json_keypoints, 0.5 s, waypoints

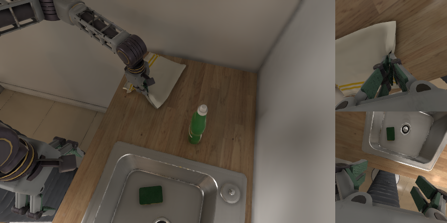R 507 33 1174, 0 0 -100, 0 -100 0, 112. L 536 461 957, 3 8 -100, -22 -97 -8, 3. Camera 754 14 1625, -11 48 -87, 97 25 2
{"right": {"points": [507.1, 33.0, 1293.6, 506.8, 98.7, 1173.5, 506.8, -33.2, 1173.7]}, "left": {"points": [532.9, 451.6, 1076.9, 533.8, 449.4, 956.3, 538.8, 472.0, 958.2]}}

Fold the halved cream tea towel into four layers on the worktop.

{"right": {"points": [507.0, 33.1, 1293.6, 506.8, 98.8, 1173.5, 506.6, -33.1, 1173.8]}, "left": {"points": [539.8, 495.8, 1123.2, 540.8, 494.0, 1002.8, 545.2, 513.9, 1004.3]}}
